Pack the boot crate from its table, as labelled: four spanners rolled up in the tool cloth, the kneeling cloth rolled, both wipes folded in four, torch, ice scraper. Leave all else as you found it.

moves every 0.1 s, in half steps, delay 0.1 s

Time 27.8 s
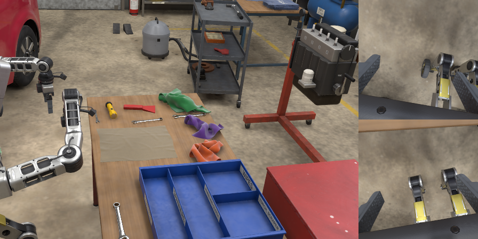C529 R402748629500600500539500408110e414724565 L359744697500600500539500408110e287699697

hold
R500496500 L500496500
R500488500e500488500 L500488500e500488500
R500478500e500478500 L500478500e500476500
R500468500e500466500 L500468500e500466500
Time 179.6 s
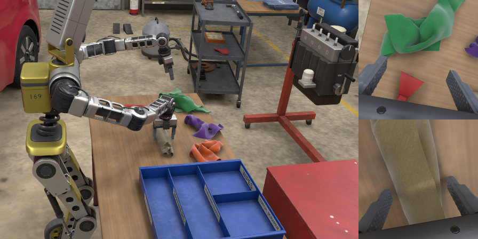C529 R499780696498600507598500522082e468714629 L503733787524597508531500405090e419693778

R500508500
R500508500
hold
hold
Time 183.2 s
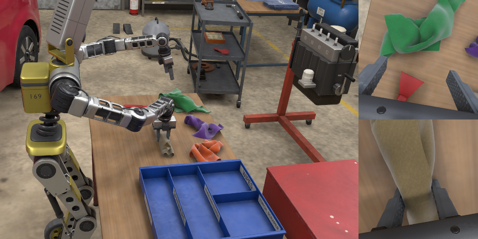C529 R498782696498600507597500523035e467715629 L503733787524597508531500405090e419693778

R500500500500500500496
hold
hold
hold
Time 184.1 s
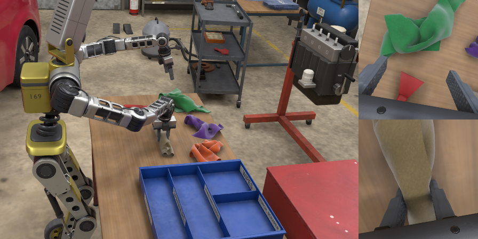C529 R498782696499600507597500523033e467715629 L503733787524597508531500405090e419693778

hold
R498496499
R497490498499502502500
R500482497
R500476500
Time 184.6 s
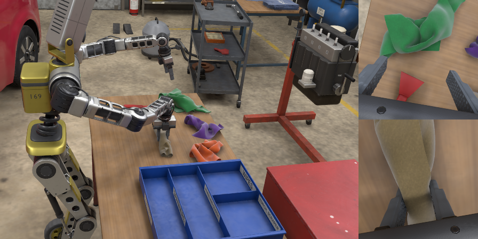C529 R498781696498600507598500522033e467715628 L503733787524597508531500405090e419693778

R500472500500500500496
R500468500500500500496
R501462498
R500458500500500500496
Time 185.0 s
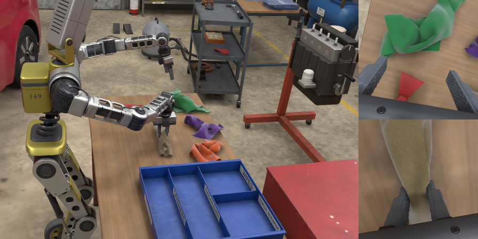C529 R498775696498600507598501522026e469713627 L503733787524597508531500405090e419692778

R499456502
R499458502500500500496
R500472500
R500502500500500500496
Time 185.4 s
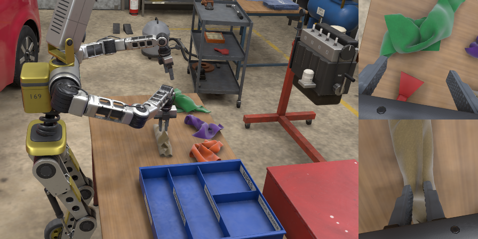C529 R498766696498600507598500522018e470709626 L503733787524597508531500405090e419693778

hold
R500506500500500500496
hold
R500500500500500500497
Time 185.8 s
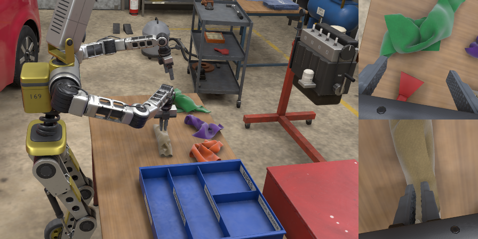C529 R498766696498600507598500522010e470709626 L503733787524597508531500405090e419693778

hold
R500500500500500500540
R502500501497500500540
R506500502494500498540
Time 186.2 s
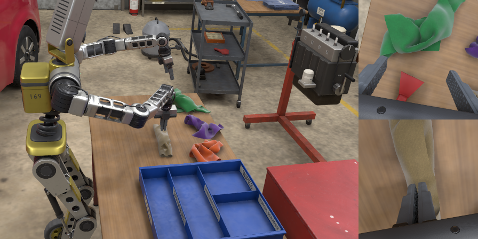C529 R498766696498600507598500522012e470709626 L503733787524597508531500405090e419693778

R506506502492498497540
R504512501490498497535
R502520501
R502526501
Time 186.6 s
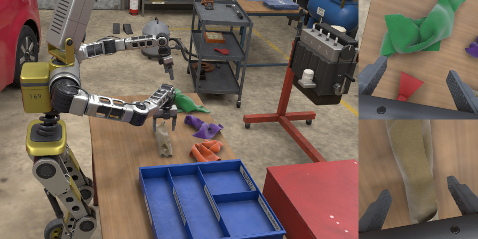C529 R499767696499600501597500522084e469709630 L503733787524597508531500405090e419693778

R501532498
R500532500
R499532502
R499530502
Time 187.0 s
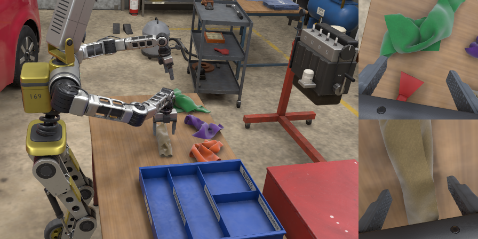C529 R499774696499600500597501523084e468711632 L503733787524597508531500405090e419693778

R500526500
R498520499
R500512500
R500506500
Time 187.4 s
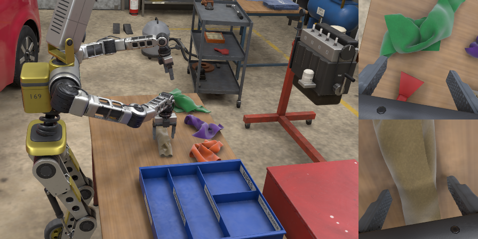C529 R499779696499600500597501523084e467714633 L503733787524597508531500405090e419693778

hold
hold
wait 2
R501502498
R501506498
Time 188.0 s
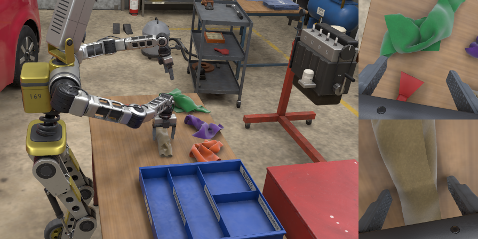C529 R499780696500600500597500523084e466714633 L503733787524597508531500405090e419693778

R500506500498502499500
R500506500
R500504500500500500500
R502506501
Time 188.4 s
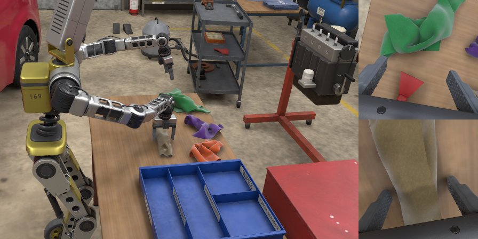C529 R499781696500600500598500522084e466714633 L503733787524597508531500405090e419693778

R502506501
R500506500
R500504500
R501504498
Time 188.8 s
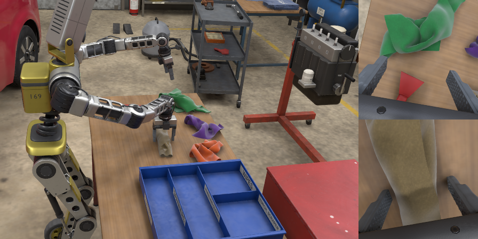C529 R499782696500600500598500522084e466715634 L503733787524597508531500405090e419693778

R500504500
R500506500
R500500500
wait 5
R500500500500500500488
R498500499
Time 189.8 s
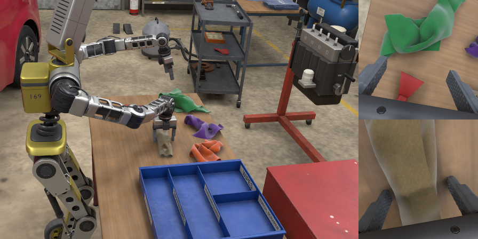C529 R500782696500600500598500522084e466715634 L503733787524597508531500405090e419693778

hold
hold
hold
R500500500500500500488
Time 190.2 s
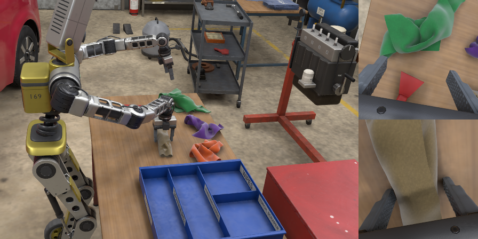C529 R499782696500600500598500522072e466715633 L503733787524597508531500405090e419693778

hold
hold
hold
R498500499500500500490
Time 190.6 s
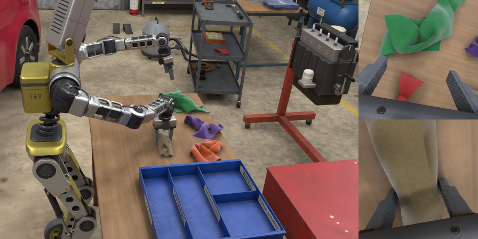C529 R499782696500600500598500522060e466715633 L503733787524597508531500405090e419693778

hold
hold
R500500500
R500500500500502500490
R500500500500502500490
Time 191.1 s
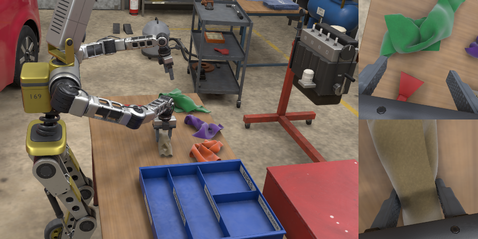C529 R499782696500600500598500522050e466715633 L503733787524597508531500405090e419693778

R499500502500500500503
hold
R500500500500500500492
R500500500500500500490
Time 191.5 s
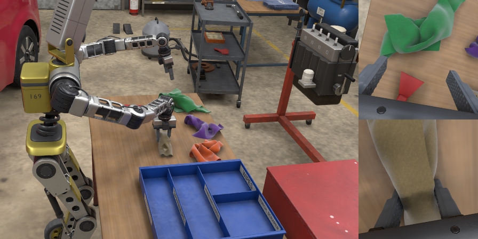C529 R499782696500600500598500522043e466715633 L503733787524597508531500405090e419693778

R498500499
R498500499500500500504
R500500500500500500497
R500500500
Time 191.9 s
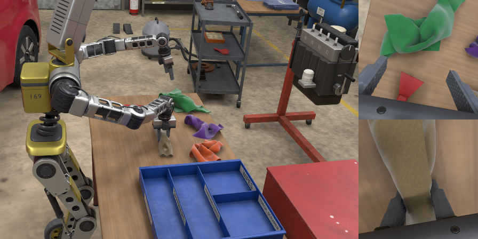C529 R499782696500600500598500522037e466715633 L503733787524597508531500405090e419693778

hold
hold
R500500497500500500491
hold
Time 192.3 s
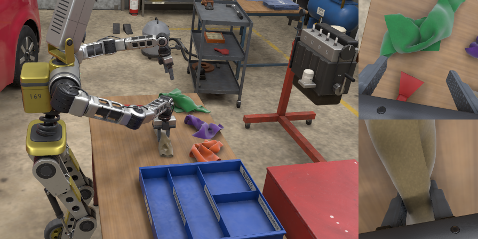C529 R499782696500600500598500522031e466715633 L503733787524597508531500405090e419693778

R500500500
hold
R500500500500500500490
R498500499500500500490
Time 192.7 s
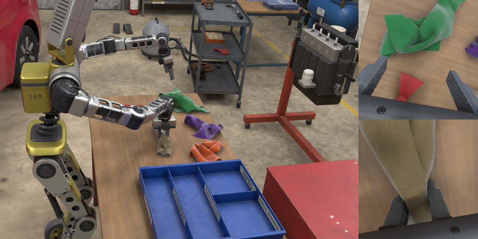C529 R499782696500600500598500522027e466715633 L503733787524597508531500405090e419693778

R498500499500500500490
R500500500500500500490
R500500500500500500490
R499502502500500500490
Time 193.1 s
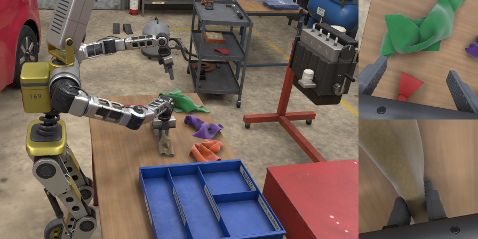C529 R499782696500600500598500522020e466715632 L503733787524597508531500405090e419692778

R500502500500500500490
R500500500500500500490
hold
hold
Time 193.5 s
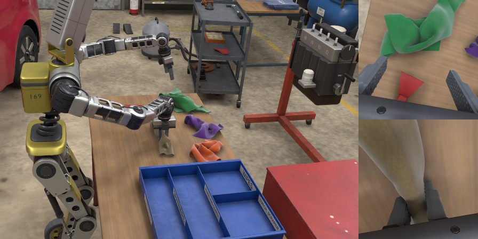C529 R499782696500600500598500522020e466715632 L503733787524597508531500405090e419693778

hold
hold
hold
hold
hold
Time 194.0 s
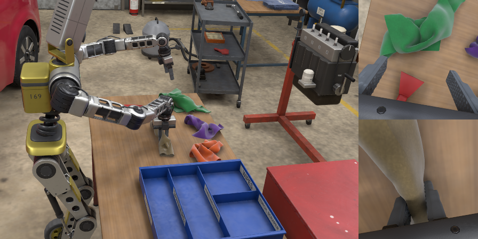C529 R499782696500600500598500522020e466715632 L503733787524597508531500405090e419693778

R497498500
R497496500500498503500
R499492502
R500486503
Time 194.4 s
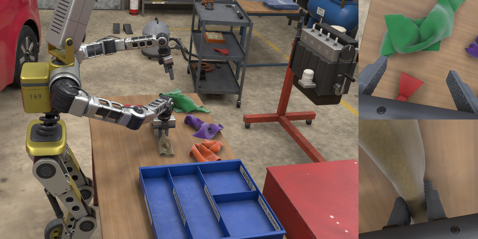C529 R498782696500600500598500522020e466715632 L503733787524597508531500405090e419693778

R499482502
R500482500
R500480500
R500474500
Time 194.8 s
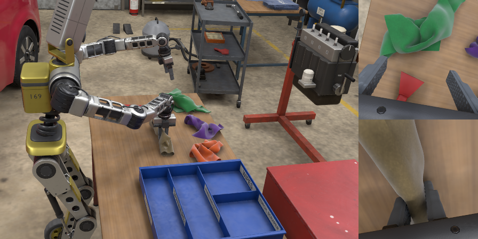C529 R498779696499600500597501522020e467714632 L503733787524597508531500405090e419693778

R500472500
R502474501
R499484502
hold
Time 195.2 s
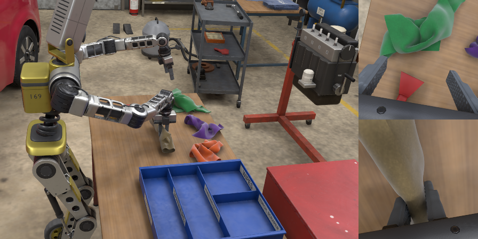C529 R498774696499600500597501522020e468712631 L503733787524597508531500405090e419692778

R500498500
hold
hold
R498492499
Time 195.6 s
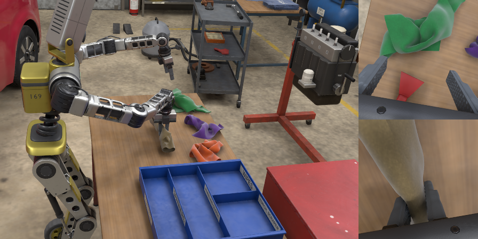C529 R498774696499600500597501522020e468712631 L503733787524597508531500405090e419693778

R494472488501500498500
R492452474
R490446466
R490454460
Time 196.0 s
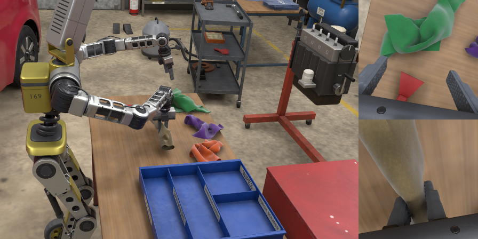C529 R497767692500600501597500522020e470711626 L503733787524597508531500405090e419693778

R487462453
R486470445
R485474442e509490440
R485476442
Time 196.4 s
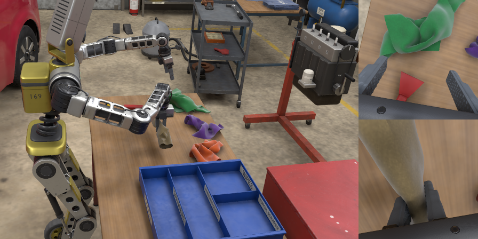C529 R494760682500600501597500522020e472710615 L503733787524597508531500405090e419693778

R488482442
R491488438
R493492435
R494492434
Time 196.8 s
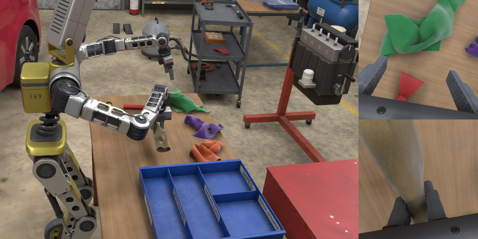C529 R492757669500600501597500522020e472708601 L503733787524597508531500405090e419693778

R494494434
R493492435
R493492435
R493494435
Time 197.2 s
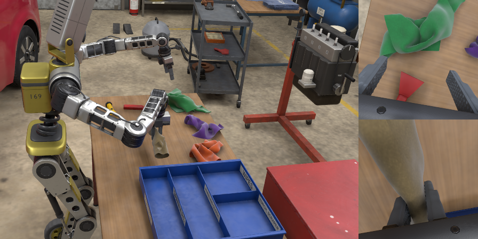C529 R490756655500600501597500522020e470708588 L503733787524597508531500405090e419693778

R496496435
R500496436
R506496438
R509498437
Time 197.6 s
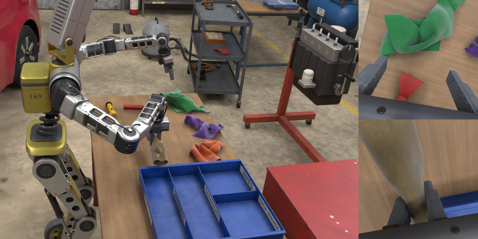C529 R489755641500600501597500522020e465707575 L503733787524597508531500405090e419693778

R510498435
R507498436e471482449
R506498435e470480453
R507500436e467484454
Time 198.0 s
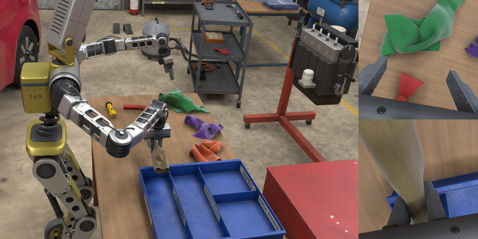C529 R491755628500600501597500522020e459704565 L503733787524597508531500405090e419693778

R509500437e468486459
R511500438
R509498440
R508498439
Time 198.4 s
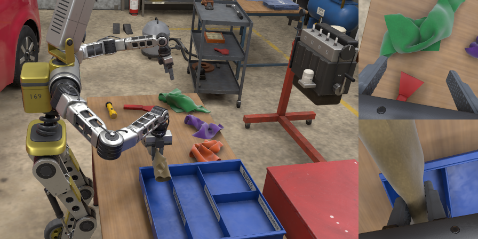C529 R493756614500600501597500522020e452701556 L503733787524597508531500405090e419692778

R509496437
R513496435
R516496437
R518498439
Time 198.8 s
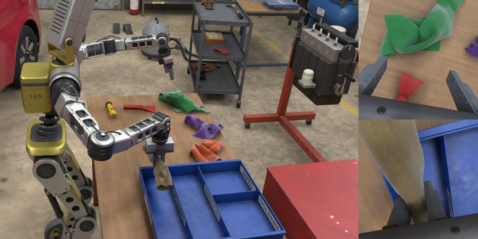C529 R495756600500600501597500522020e445698550 L503733787524597508531500405090e419692778

R515500439
R512500437
R513498438
R516496437
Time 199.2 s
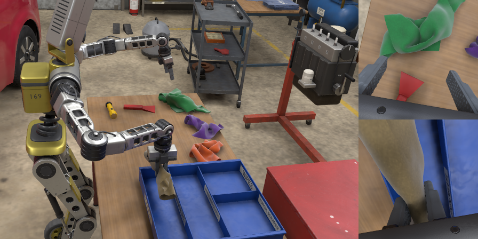C529 R498756587500600501597500522020e440696546 L503733787524597508531500405090e419692778

R517498436
R516500435
R516510435
R515520442
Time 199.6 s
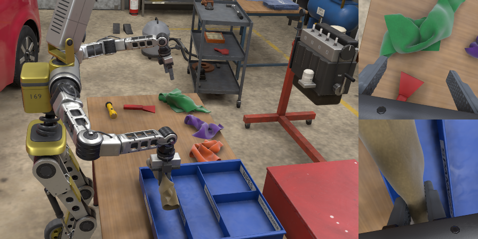C529 R501756573500600501597500522020e436694543 L503733787524597508531500405090e419692778

R512536457498500499500
R507544473
R502530487
hold
